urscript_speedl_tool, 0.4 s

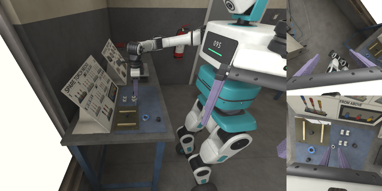R -40 445 647, 0 100 0, -5 0 100, 29. L 205 219 173, 0 100 0, -84 0 55, 128. Base. Camera 542, 0 59 81, 100 -1 0

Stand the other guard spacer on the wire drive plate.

speedl(in_tool([0.002, -0.009, 0.084, 0.00, 0.00, 0.00]), a=5) # right
rq_move(197) # right
speedl(in_tool([0.000, 0.000, 0.000, 0.00, 0.00, 0.00]), a=5) # left
rq_move(0) # left
set_base([0.000, 0.000, 0.000])
